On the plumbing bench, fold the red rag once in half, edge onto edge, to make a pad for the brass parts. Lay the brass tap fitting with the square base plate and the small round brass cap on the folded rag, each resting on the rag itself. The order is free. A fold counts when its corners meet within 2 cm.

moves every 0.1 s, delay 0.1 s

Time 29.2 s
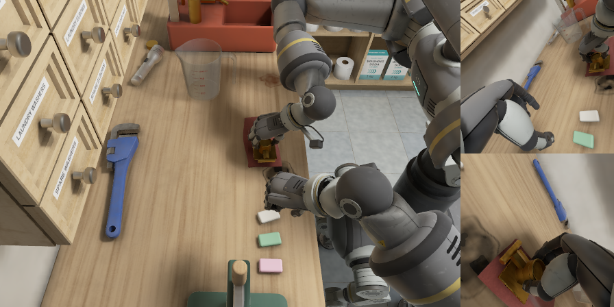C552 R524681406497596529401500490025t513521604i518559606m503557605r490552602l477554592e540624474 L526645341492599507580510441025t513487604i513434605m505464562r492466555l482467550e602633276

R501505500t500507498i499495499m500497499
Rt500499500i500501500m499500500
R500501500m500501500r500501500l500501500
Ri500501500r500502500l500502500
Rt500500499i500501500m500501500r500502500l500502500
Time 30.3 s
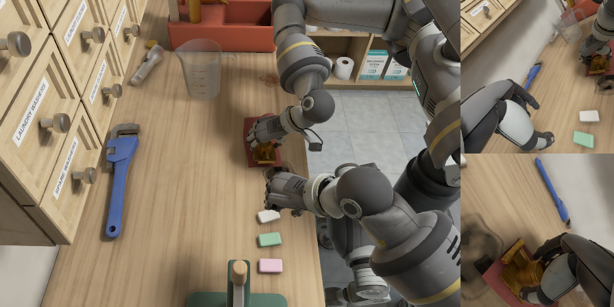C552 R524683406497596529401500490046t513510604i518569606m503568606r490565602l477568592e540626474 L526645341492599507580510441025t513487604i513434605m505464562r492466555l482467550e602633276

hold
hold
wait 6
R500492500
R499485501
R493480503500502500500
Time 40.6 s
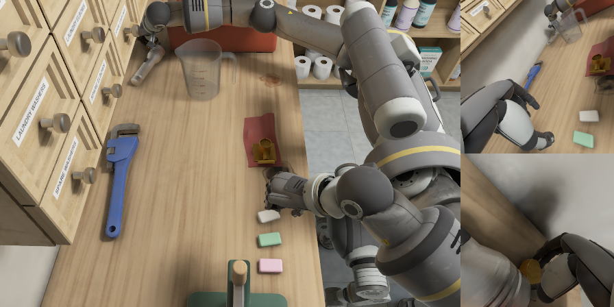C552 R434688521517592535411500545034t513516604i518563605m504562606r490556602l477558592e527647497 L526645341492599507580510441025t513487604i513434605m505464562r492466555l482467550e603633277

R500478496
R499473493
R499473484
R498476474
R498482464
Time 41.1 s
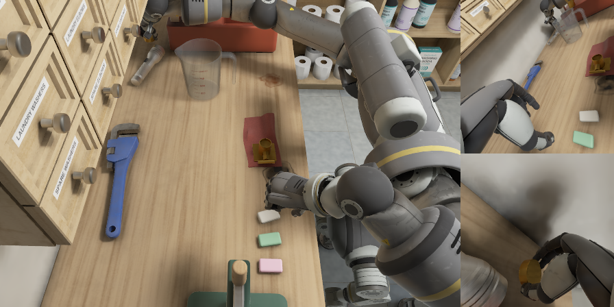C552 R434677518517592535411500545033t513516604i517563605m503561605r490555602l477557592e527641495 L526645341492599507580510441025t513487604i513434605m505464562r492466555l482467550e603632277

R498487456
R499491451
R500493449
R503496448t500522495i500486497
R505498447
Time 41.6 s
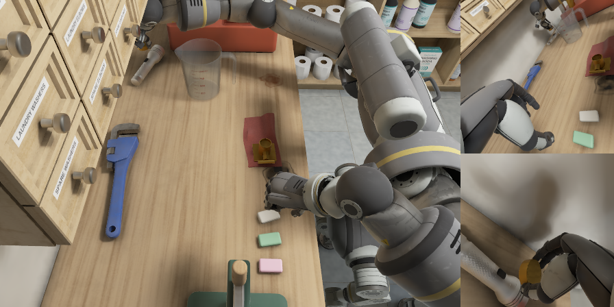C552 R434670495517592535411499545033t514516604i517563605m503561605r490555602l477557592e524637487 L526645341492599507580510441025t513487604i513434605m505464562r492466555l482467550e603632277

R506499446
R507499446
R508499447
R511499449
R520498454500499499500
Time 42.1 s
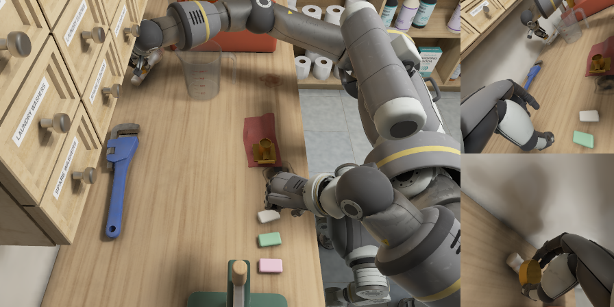C552 R437669466517592535411499545033t512516604i518562605m503561605r490555602l477557592e521635477 L526645341492599507580510441025t513487604i513434605m505464562r492466555l482467550e603633277

R529498459500498499500
R537497465500498500500
R542497468500498500500
R544496469500497500500
R544497469499497499500
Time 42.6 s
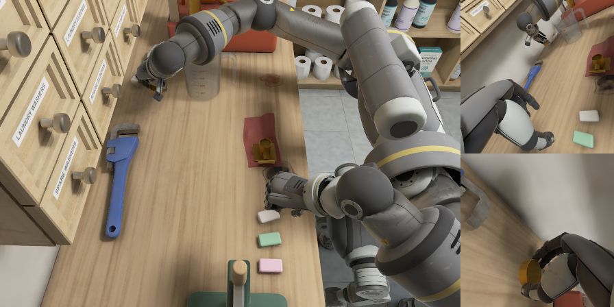C552 R453668444516592536409499542033t512516605i518562605m503561605r490555602l477557592e522631477 L526645341492599507580510441025t513487604i513434605m505464562r492466555l482467550e603633277

R544498470499497499500t503522494m501492498
R545498472500497499500e505484498
R546501479500498499500e506483500
R547505486500498500500e507485503
R547510493500497499500e508486506
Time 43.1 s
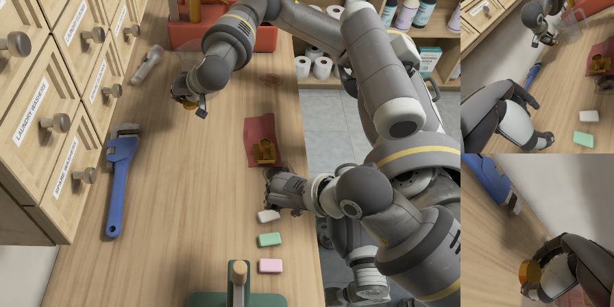C552 R478667429514592537407499537033t513516604i518563605m503561605r490555602l477557592e524625478 L526645341492599507580510441025t513487604i513434605m505464562r492466555l482467550e603633277

R548511496500497499500e507489507
R549511498500498499500
R548511498500498499500
R547511498499498499500e506488499
R546510497499498500500e506485494
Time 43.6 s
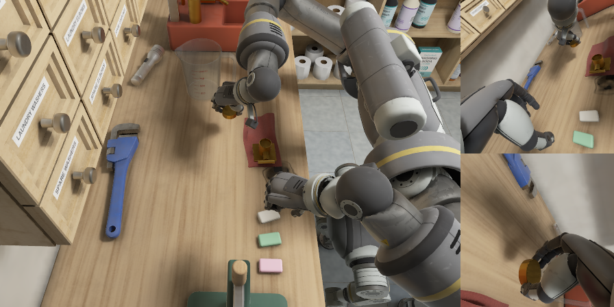C552 R504673427512592538405499532033t513516604i518563605m503561605r490555602l477557592e527621482 L526645341492599507580510441025t513487604i513434605m505464562r492466555l482467550e603633277

R540508498500498500500e503490493
R529508499
R515505499500499499500
hold
hold
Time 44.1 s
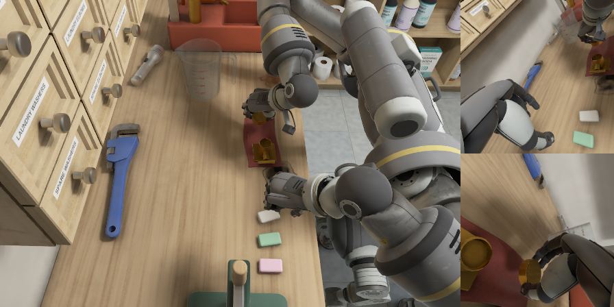C552 R522677426511592537404500529033t513516604i518563605m503561605r490555602l477557592e528616479 L526645341492599507580510441025t513487604i513434605m505464562r492466555l482467550e603632277

hold
hold
hold
R500506500
R500513500
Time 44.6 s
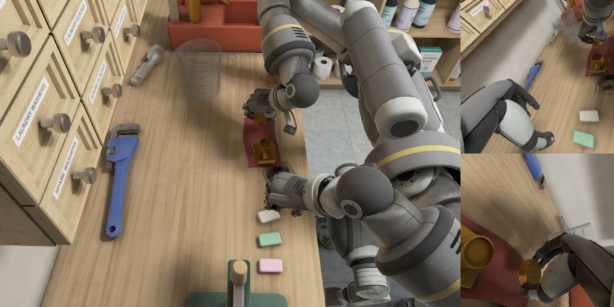C552 R522677426511592538404500529033t513516604i518563605m503561605r490555602l477557592e528616479 L526645341492599507580510441025t513487604i513434605m505464562r492466555l482467550e604632277

R500517500
R500517500
R500515500
R500513500
R500508500
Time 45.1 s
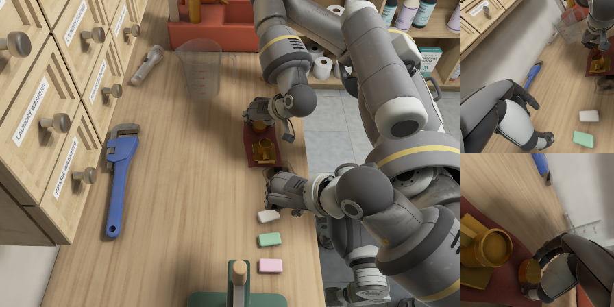C552 R522684426511592538404500529033t513516604i518563605m503561605r490555602l477557592e526621477 L526645341492599507580510441025t513487604i513434605m505464562r492466555l482467550e604632277

R500505500t501523494m500491498l500499500
Rt501516497i499491499m500495499r500504500l500503500
Rt500503500i500501500m500503500r500511500l500510500
Rt500493500i500507500m500508500r500514500l500514500
Rt500492500i500507500m500509500r500511500l500509500
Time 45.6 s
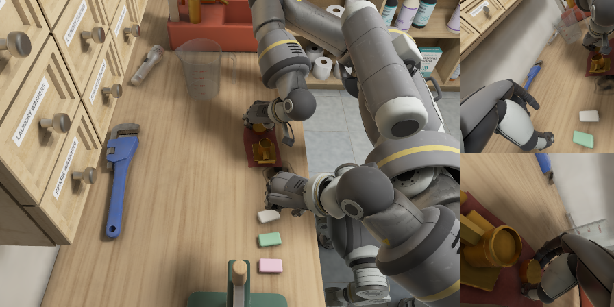C552 R522687426511592538404500529035t513515605i518564606m503563606r490560602l477561592e525622477 L526645341492599507580510441025t513487604i513434605m505464562r492466555l482467550e604632277

Rt500491500i500507500l500506499
Rt500492500m500502500
Ri500504500
Rt499500500
Rt500503500l500499500
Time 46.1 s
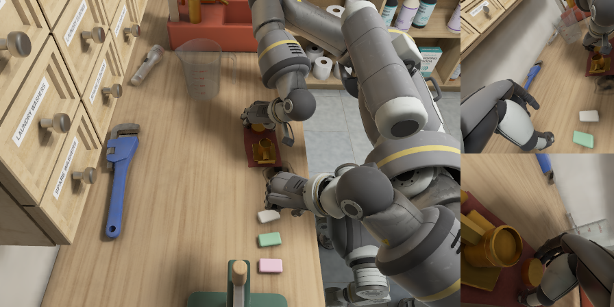C552 R522687426511592538404500529053t513506605i518572606m503571606r490570602l477573591e525622477 L526645341492599507580510441025t513487604i513434605m505464562r492466555l482467550e604632277

Rt500511499i500496499m500497499r500496500l500496500
Rt501518498i500491499m500495499l500495500
Rt501519497i500489499m500493499r500495500l500495500
Rt501510499m500494500r500494500l500494500
Rt500500501i500496500m500496500r500493500l500494500
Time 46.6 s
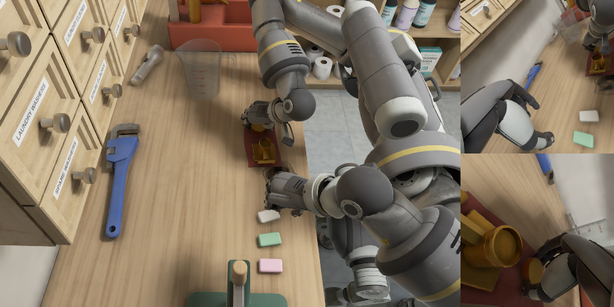C552 R522687426511592538404500529036t513519604i518567605m503567605r490566602l477567591e525623477 L526645341492599507580510441025t513487604i513434605m505464562r492466555l482467550e604632277

Rt500496501i500498500m500498500
Rm500498500l500497500
Rr500498500
hold
hold
R500499500t500498500i500501500m500501500r500504500l500504501
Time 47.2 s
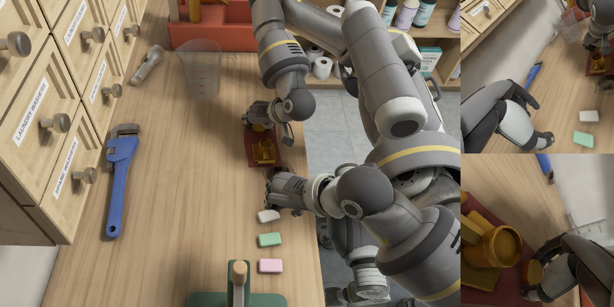C552 R522687426511592538404500529038t513514605i518566605m503564605r490558602l477560591e525622477 L526645341492599507580510441025t513487604i513434605m505464562r492466555l482467550e604632277

Rt500494500i500505500m500506500r500511500l500510501
R500498500t500491500i500507500m500509500r500512500l500514500
R500498500i500506500r500511500
R500498500t500494500l501504499
Rt500496499l501501500
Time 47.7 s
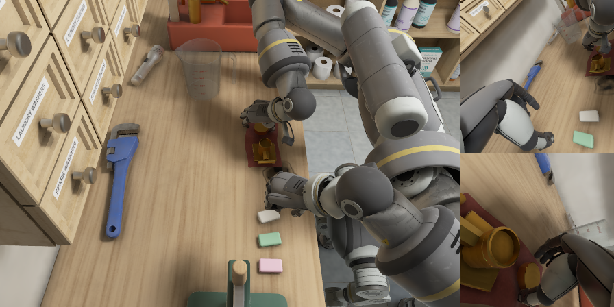C552 R522687426511592538404500528053t513507605i518573605m503573605r490572603l476575592e525622477 L526645341492599507580510441025t513487604i513434605m505464562r492466555l482467550e604632277

R500499500t500496499
hold
Rt499498500
Rt499500500
Rt500502500
R500499500
R500492500
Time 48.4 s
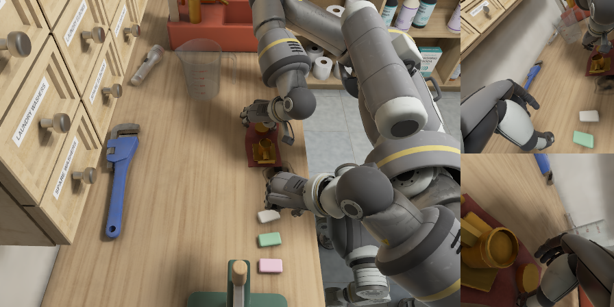C552 R522686426511592538404500529057t512503604i518573605m503573605r490574603l477575592e525622477 L526645341492599507580510441025t513487604i513434605m505464562r492466555l482467550e604632277

R499484500
R496474500500500502500e509484504
R492467500500500504500i500501500m501501500e512479506
R487462499499500506500t500497500i500504500m501504500r500504500l499505498
R483460499499500508500t500494500i500507500m500507500r500507500l499507497
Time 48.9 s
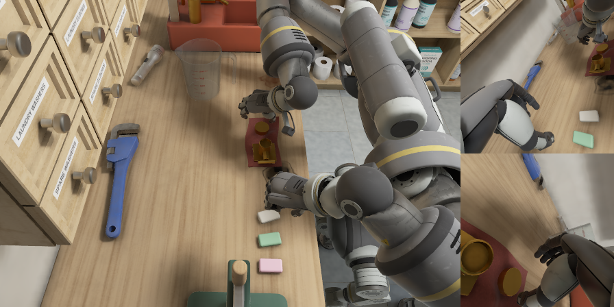C552 R520676426508592537404497529056t513504604i518573605m503573605r490574603l477575592e529616479 L526645341492599507580510441025t513487604i513434605m505464562r492466555l482467550e603632277

R483465500500500508500
R486473500500500506500
R492485499500500504500
R497495500
hold
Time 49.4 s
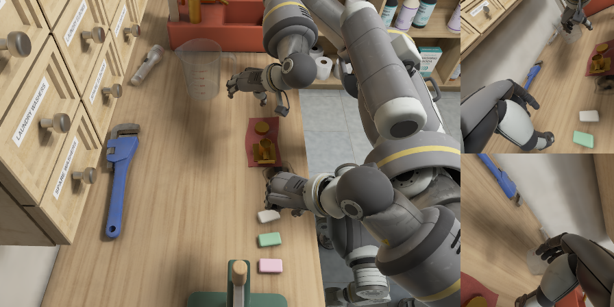C552 R512660425498593537405486529069t513499604i518580605m503580605r490581603l477579590e534609481 L526645341492599507580510441025t513487604i513434605m505464562r492466555l482467550e603632277

hold
hold
hold
hold
hold
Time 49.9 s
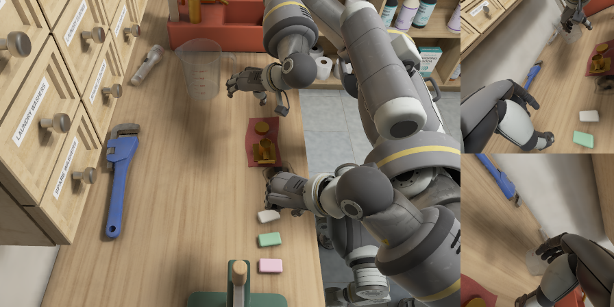C552 R512660425497593537405486529069t513499604i518580605m503580605r490581603l477579590e534609481 L526645341492599507580510441025t513487604i513434605m505464562r492466555l482467550e603632277

hold
hold
hold
hold
hold
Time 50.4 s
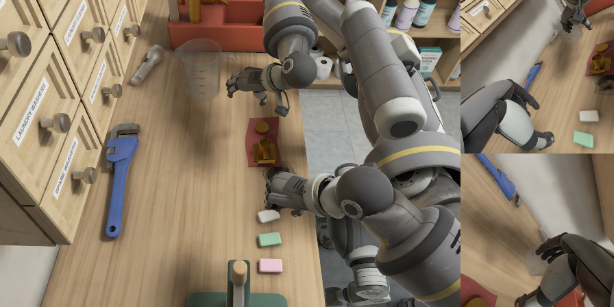C552 R512660425497593537405486529069t513499604i518580605m503580605r490581603l477579590e534609481 L526645341492599507580510441025t513487604i513434605m505464562r492466555l482467550e603632277

done
